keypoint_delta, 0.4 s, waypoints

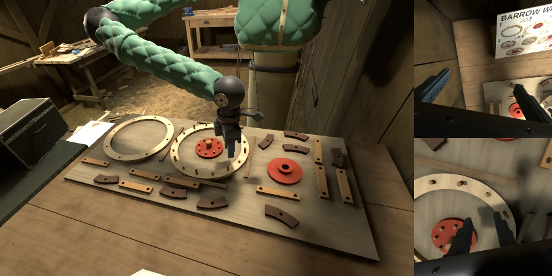R 35 454 470, 0 100 0, 14 0 -99, 36. L 273 101 36, -6 98 -19, -79 7 61, 110. Camera 531, -6 64 76, 100 9 0

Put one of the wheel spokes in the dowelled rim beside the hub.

R599501396519499499480499500 L500499501
